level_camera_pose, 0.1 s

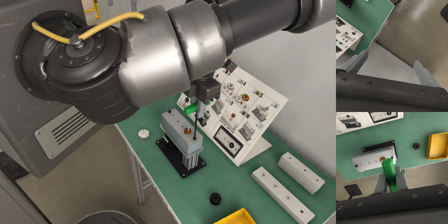R 84 447 487, 2 100 1, 53 -1 -85, 17. L -178 298 928, 0 100 0, -83 0 55, 110. Base. Camera 1554, 0 68 73, 100 0 0
R521612372502600501553499415017 L455574482500600500417500555110 B500500500

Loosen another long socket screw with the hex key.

R521612372502600501553499415000 L456575482
